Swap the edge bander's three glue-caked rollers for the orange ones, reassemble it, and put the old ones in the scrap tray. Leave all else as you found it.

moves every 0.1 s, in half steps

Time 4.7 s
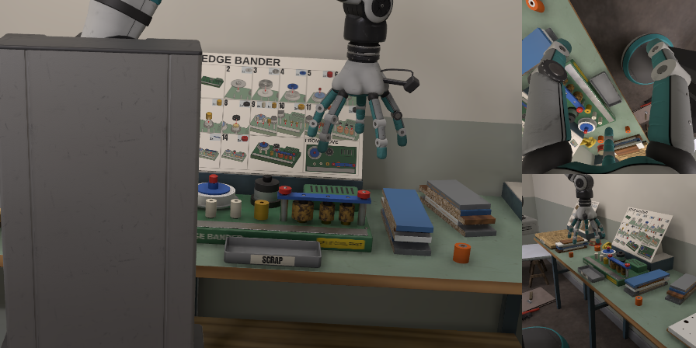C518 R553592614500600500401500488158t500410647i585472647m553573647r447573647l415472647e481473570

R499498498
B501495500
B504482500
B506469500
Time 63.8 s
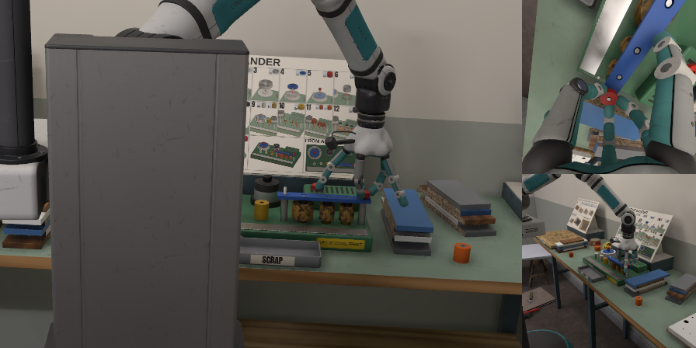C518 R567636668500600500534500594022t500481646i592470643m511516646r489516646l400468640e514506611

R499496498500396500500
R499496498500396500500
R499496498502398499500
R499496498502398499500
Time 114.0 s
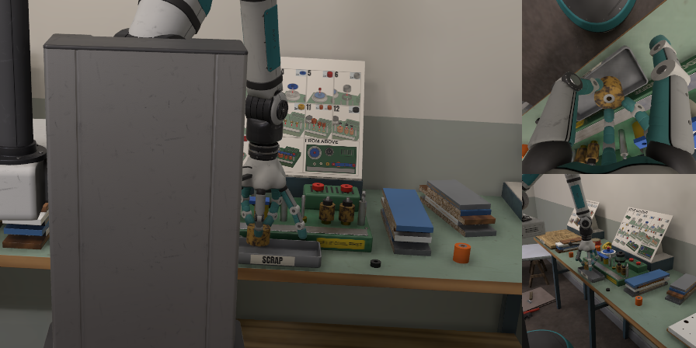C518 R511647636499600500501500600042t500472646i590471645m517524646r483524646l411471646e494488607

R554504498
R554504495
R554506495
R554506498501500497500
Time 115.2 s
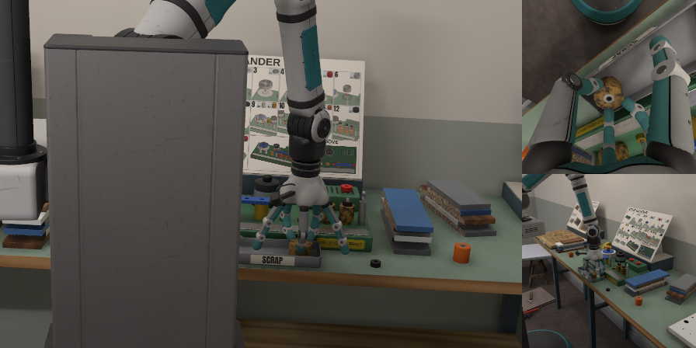C518 R532655636500600500501500600042t500472646i589471645m517524646r482524646l411471646e508497608

R499500498500498500500t500511496m494492496r506492497l500500499
Rt500504499m498497499r502497499l500500499
Rt500499500m501500500r500501500l499500500
Rm500501500r500501500l499500500
R499498498m500501500r500501500
Rt500499500m500501500r500501500
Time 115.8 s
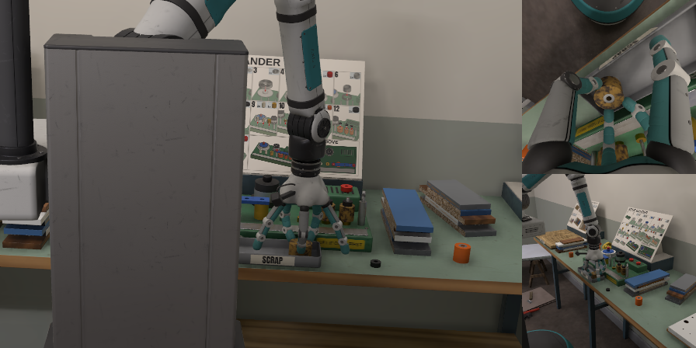C518 R532654636500600500500500600046t500470647i589471645m518525647r481525646l410471645e508497608

R501494497t500497500m502502500r498503500
R501488497t500492500i508498496m505506500r496506500l493497496
R499480498t500490500i513496492m506508500r494508500l487496492
R496468498500504500500t500489500i513496492m507509500r493509500l484495489
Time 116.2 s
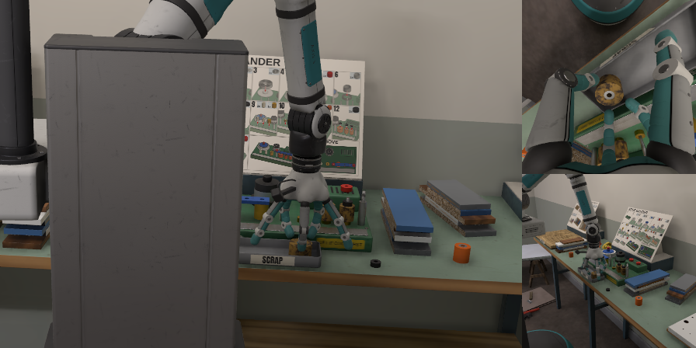C518 R532652636500600500500500600058t500463647i595469643m521530647r478530647l405469642e507495607

R492438503500512500500t500490500i511496492m506508500r494508500l487496491
R482412509500520500500t500494500i511496491l489497492
R456412524500526500500i510497492l493498495
R428432540500528500500l495498496
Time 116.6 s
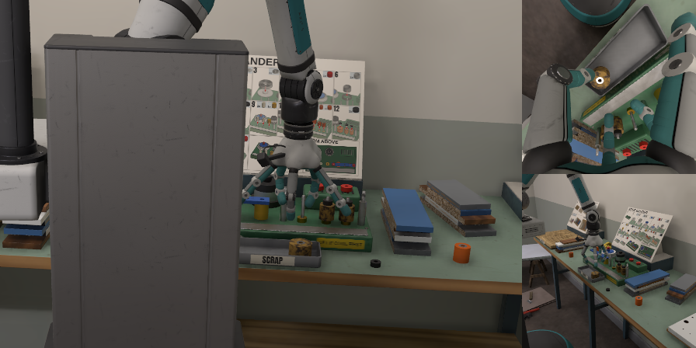C518 R525634640501600500517500599077t500453647i611464631m527538647r472538647l389464631e497484600

R406462557500530500500
R393490567501532502500
R388504571499534503500l499500499
R386506570499534503500
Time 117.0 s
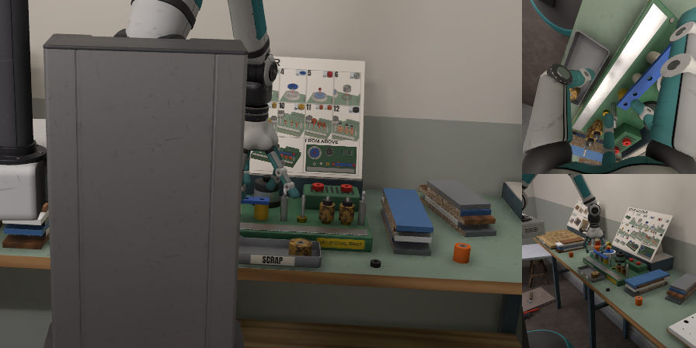C518 R504632653501600500538500592078t500453647i613464630m527538647r472538647l388463630e484482604

R386506570501532502500
R386508570501532502500
R387508569501532502500l498499498
R388506571501532502500
